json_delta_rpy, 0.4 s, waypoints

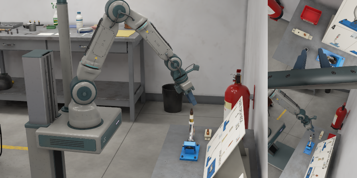R 520 226 219, 39 20 -90, 50 -87 2, 30. Base. Camera 743 -1686 918, -24 92 -31, 97 25 -3

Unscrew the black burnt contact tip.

{"arm": {"position": {"x": 3.2, "y": -38.7, "z": 22.3}, "rotation": {"roll": -8.3, "pitch": 15.0, "yaw": -0.5}, "grip": 0.25}}
